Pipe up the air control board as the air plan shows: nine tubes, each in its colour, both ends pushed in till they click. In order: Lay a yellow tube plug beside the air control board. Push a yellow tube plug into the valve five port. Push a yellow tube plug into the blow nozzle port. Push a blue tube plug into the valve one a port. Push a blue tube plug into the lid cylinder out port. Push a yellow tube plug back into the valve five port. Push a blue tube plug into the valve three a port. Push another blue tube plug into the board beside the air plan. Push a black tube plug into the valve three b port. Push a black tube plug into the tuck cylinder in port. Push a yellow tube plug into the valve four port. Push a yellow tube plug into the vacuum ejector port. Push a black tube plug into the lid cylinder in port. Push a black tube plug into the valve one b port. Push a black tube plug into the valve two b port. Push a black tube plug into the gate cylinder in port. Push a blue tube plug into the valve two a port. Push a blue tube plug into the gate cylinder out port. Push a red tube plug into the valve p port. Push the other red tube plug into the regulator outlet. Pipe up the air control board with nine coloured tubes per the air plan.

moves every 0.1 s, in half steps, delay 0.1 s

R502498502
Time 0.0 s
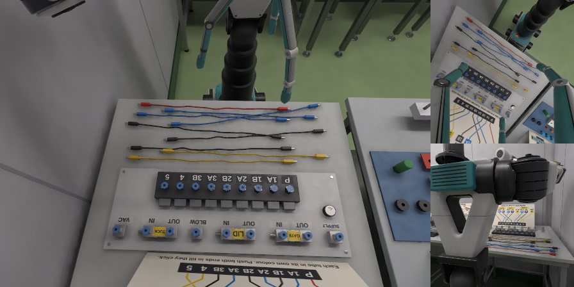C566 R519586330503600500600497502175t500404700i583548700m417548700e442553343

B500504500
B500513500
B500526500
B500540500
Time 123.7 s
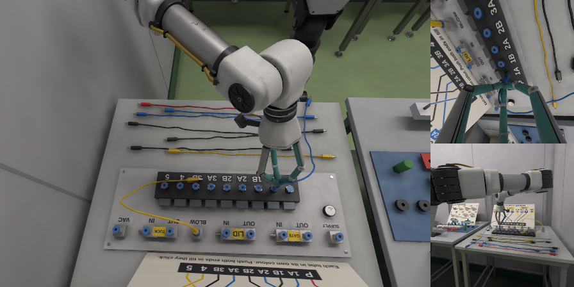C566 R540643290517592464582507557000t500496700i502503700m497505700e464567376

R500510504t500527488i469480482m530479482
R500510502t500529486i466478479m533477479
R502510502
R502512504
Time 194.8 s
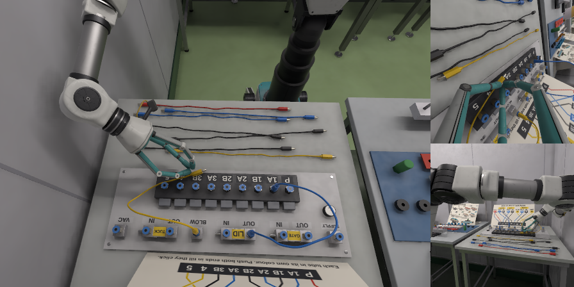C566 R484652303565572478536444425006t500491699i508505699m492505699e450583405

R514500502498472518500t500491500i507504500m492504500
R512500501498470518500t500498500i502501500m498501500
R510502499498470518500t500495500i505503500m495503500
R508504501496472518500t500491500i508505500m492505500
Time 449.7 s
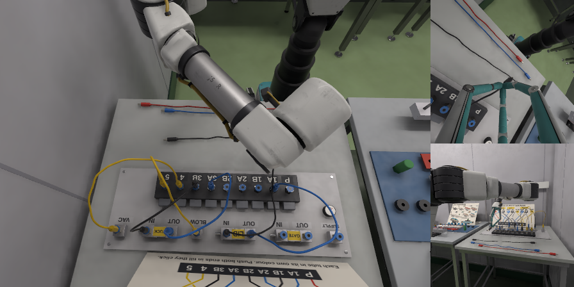C566 R547637321516593534597479513000t500495700i503503700m495505700e476576361

R494448499464490514500
R490452497464490514500
R485454492464488514500
R483458490462488514500
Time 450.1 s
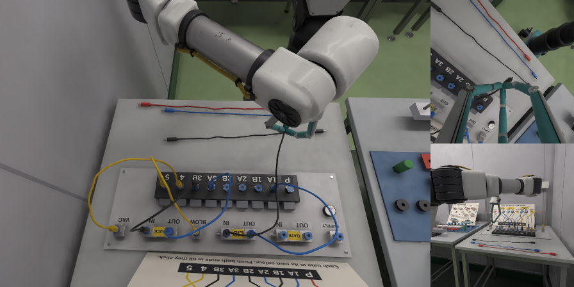C566 R544630319507599514597490522000t500495700i503503700m495505700e473570364

R483462486462490514500
R483468486462490514500
R484476484464490514500
R482484484464490516500e479480528
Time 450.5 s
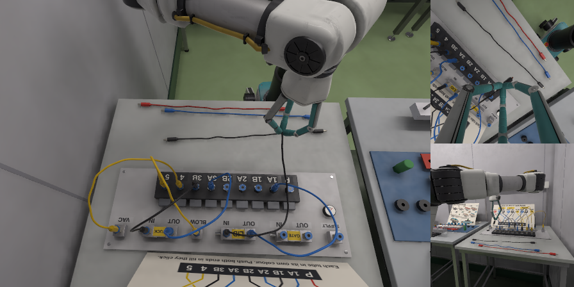C566 R541625316500600495596502528000t500495700i503503700m495505700e471566367

R478490479462490516500e478486530
R476496477462490516500
R473502473462490514500
R471506469462490514500
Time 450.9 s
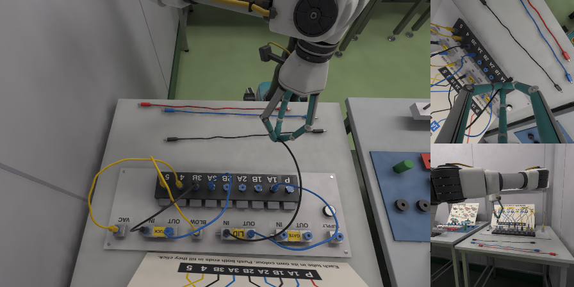C566 R536624310492596474594516531000t500495700i503503700m495505700e468564371

R472506465462488514500
R478508463464490514500
R485522458470492513500
R491540453479494510500
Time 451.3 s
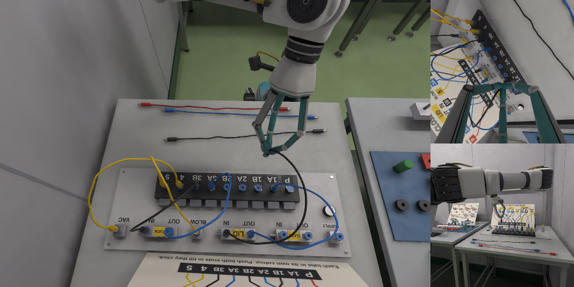C566 R531625303487588454590530532000t500495700i503503700m495505700e464565376

R496554451485496506500
R497556453
R498544462
R497530470
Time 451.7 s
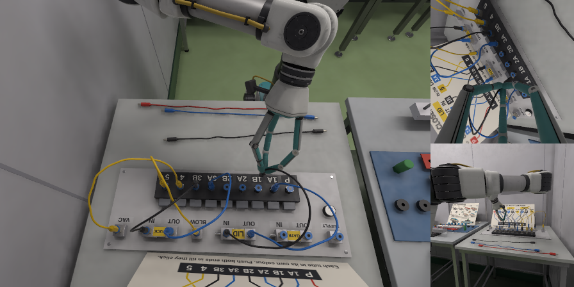C566 R530633294485583446588536531000t500495700i503503700m495505700e464569375

R500516482498498500500
R501506492
hold
hold
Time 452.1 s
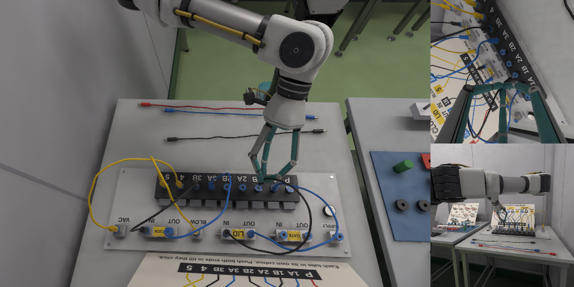C566 R530636291486583446588536532000t500495700i503503700m495505700e465571373

hold
hold
R502496502
R502498502
R502502504496498500500
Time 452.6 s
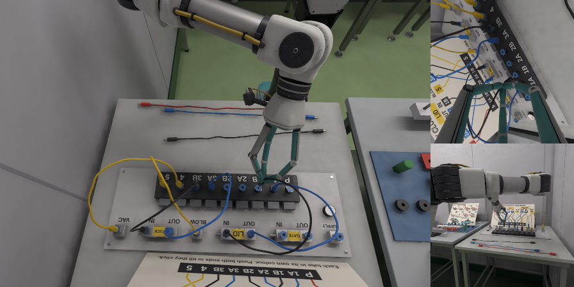C566 R530636290486583446588536532000t500495700i503503700m495505700e465571373

R501508506492494499500
R499512508490492499500
R499512508488490499500
R501512506488490499500
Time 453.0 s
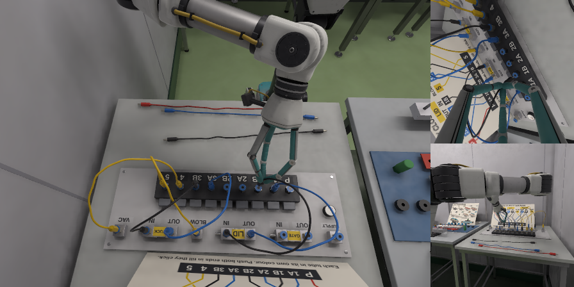C566 R530638291488581443587536533000t500495700i503503700m495505700e463572375

R501512506488490499500
R501508506
hold
R502498504498498500500
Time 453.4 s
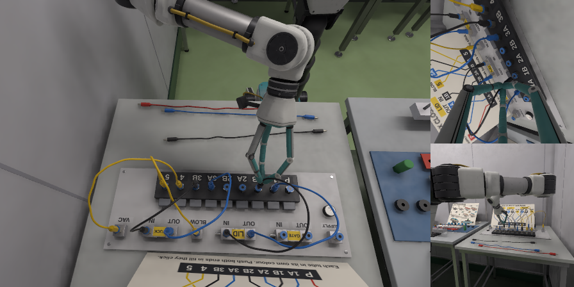C566 R530640291491577437586538535000t500495700i503503700m495505700e461573379

R504498502
hold
hold
hold
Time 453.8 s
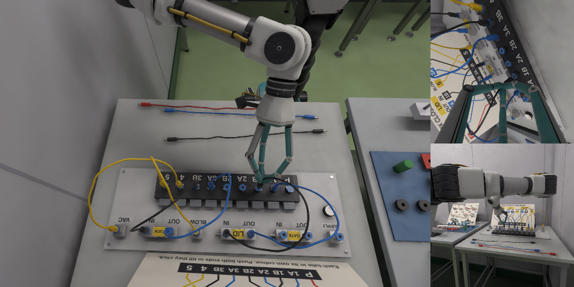C566 R530640291492577437585538535000t500495700i503503700m495505700e460574380

hold
hold
hold
R504498500
R504500500
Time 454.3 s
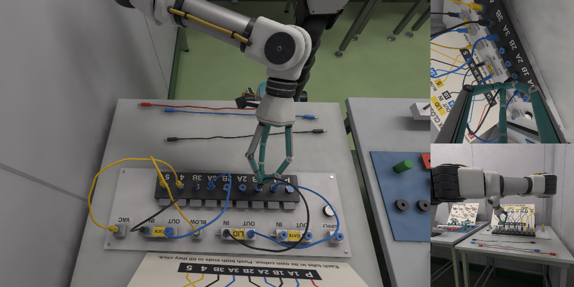C566 R530640291492577437585538535000t500495700i503503700m495505700e460574380

R502504500
R502504502
R502504502
R502502502
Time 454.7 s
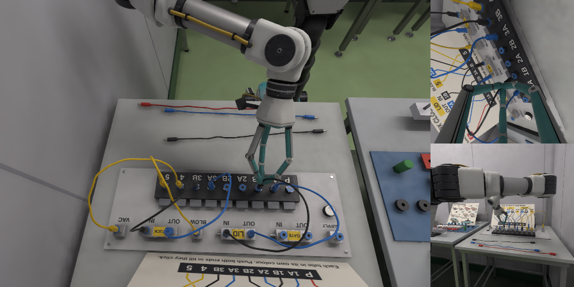C566 R530641291492577437585538535000t500495700i503503700m495505700e461574380

R502502502
R502502502
R502504502
R502504502
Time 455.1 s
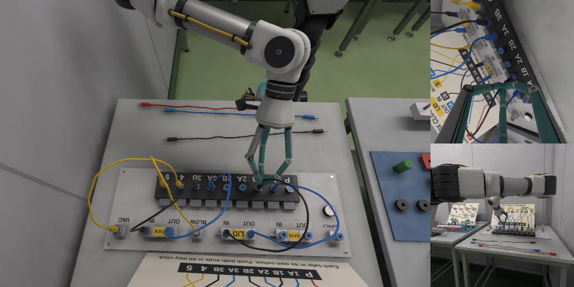C566 R530642291492577436585538535000t500495700i503503700m495505700e461574380

R502504502
R502504502
R502506502t500511496i488492495
R502506502t500513495i486490493m515490493
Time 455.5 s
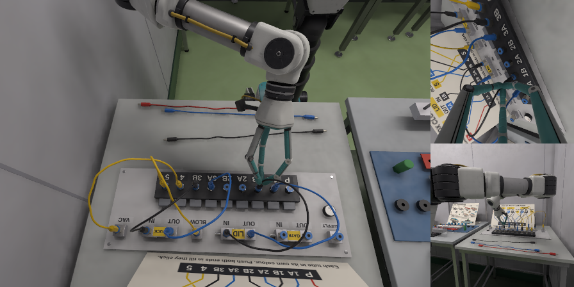C566 R530643291492577436585538535000t500495700i503503699m495505700e461575380

R502508502t500515494i484489492m518488491
R502496502t500517493i481488490m520487490
Ri481487490
hold
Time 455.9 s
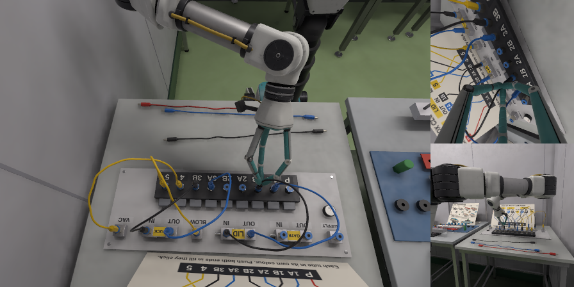C566 R530643291492577437585538535000t500495700i502503699m495505700e461575380

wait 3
Rt500511496i488491495m513491494
R504498502t500510496i490492495m512491494
R504502504
R504504504i489492495
R502504504
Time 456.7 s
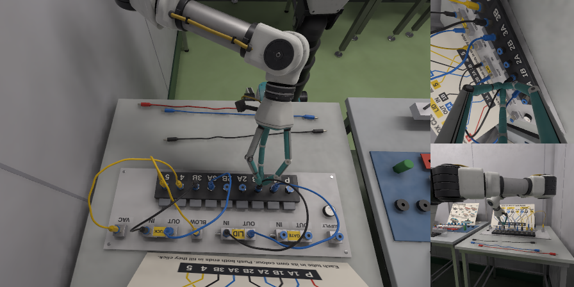C566 R530643291492577437585538535000t500495700i502503699m495505700e461575380

R502504504
R502506502t500512496i488491494m514491494
R502506502t500514494i485490492m516489492
R502508502t500516493i483488491m519488490
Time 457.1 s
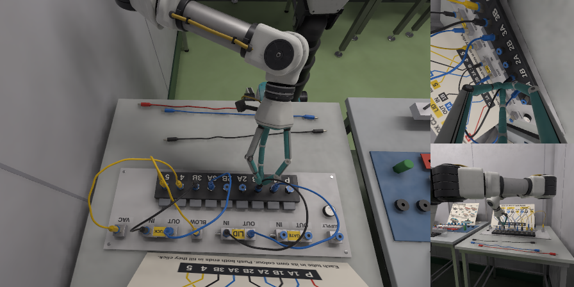C566 R530644291492577436585538535000t500495700i502503699m495504700e461575380

R502508504t500518493i480487490m521487490
R504510504t500520492i478486488m523485488
R502510504t500521491i477485487m525485487
R502512504
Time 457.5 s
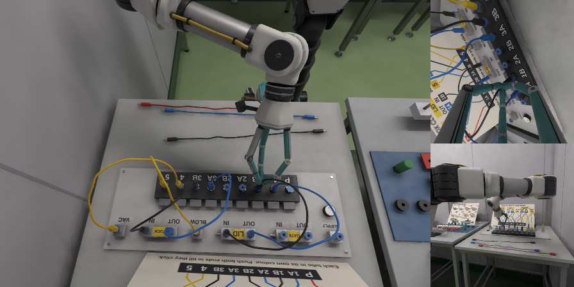C566 R530644291492576436585538535000t500495699i502502699m495504700e461576380

R500512504
R502514504
R502514504
R502516502
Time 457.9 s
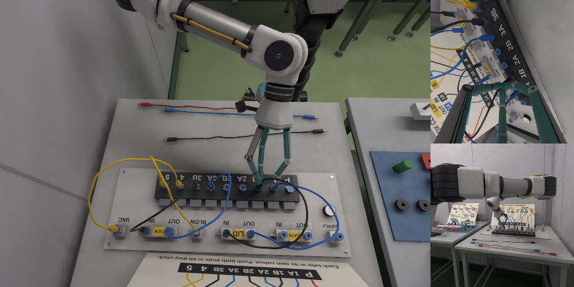C566 R530645292492576436585539535000t500495699i502502699m495504699e461576380

R500516502
R500516502
R500514502
R502514504
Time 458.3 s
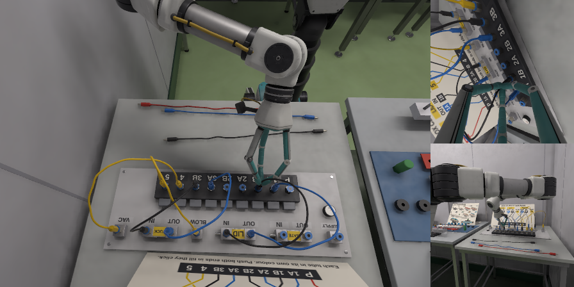C566 R530646292492576436585538535000t500494699i501502699m495503699e461576380

R502516504
R502516504t500522491i478486488
R500518504
R500518504
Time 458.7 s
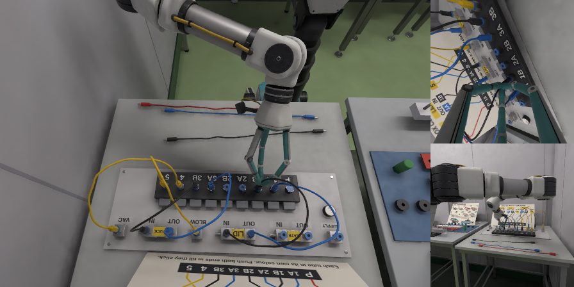C566 R530646292492576435585539535000t500494699i501501698m494502699e461577380

hold
hold
hold
hold
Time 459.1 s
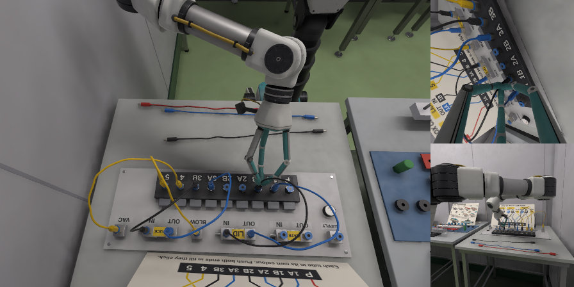C566 R530647292492576435585539535000t500494699i498502697m493501699e461577380

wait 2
R500510504
R500508504
R498504504
R500502504
R500500504
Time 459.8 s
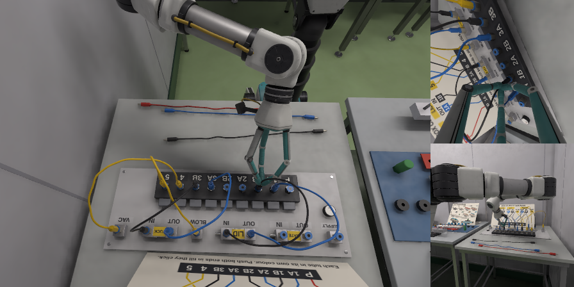C566 R530646292492576436585538535000t500494699i498502697m493500699e461577380

R500498504
R500496504
R500494504
R502492502
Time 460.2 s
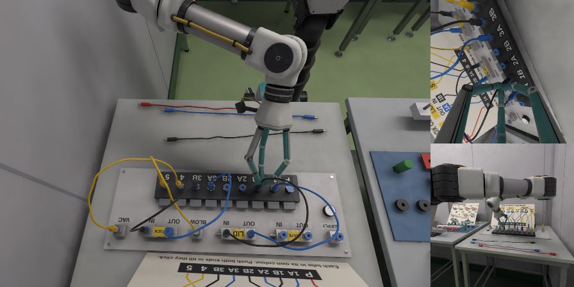C566 R530646292492577436585538535000t500495699i498502697m494501699e460576380

R502490502
R502490502t500520492i482486490m525488488
R502490502t500515495i489490495m518492493
Rt500514495m517492493
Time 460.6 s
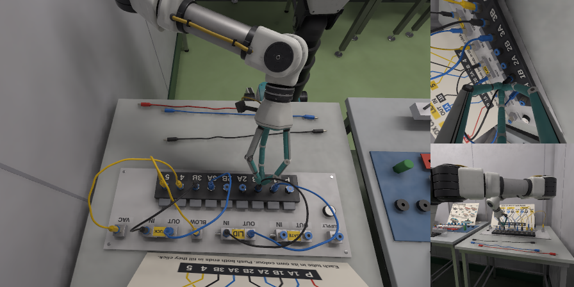C566 R530645292492577437585538535000t500495699i498503698m494502699e460576380

Rt500515494i487488493m520490491
Rt500517492i484486490m522488489
R502496502t500519492i481485489m525487488
Rt500520491i480484488m526486486
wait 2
Rm526486487
R504496504
Rt500519492i482484489m525486487
R504498504t500510495i491490494m516492492
R502500504t500495498i507499499m501501497
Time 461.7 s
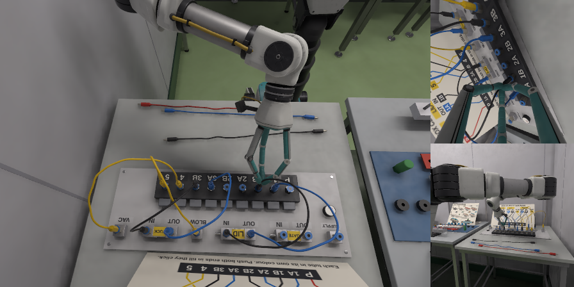C566 R530645292492577437585538535000t500496699i498504698m494503700e461576380

R503500506t500486500i517505501m491506499
R503498508t500485501i517506502m489508500
R503496512t500489502
R502494514t500497501i504502501m497502501
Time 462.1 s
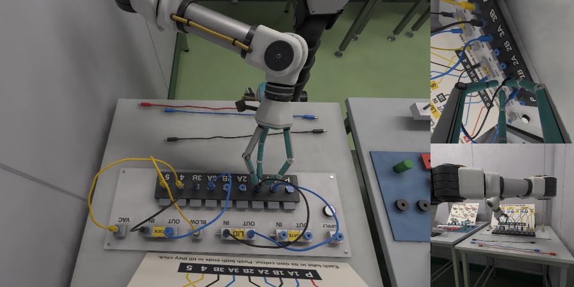C566 R530645293492577436585538535023t500481699i515509699m485509699e460576380

R502492516
R502490516t500501500
R500490514
R500490514
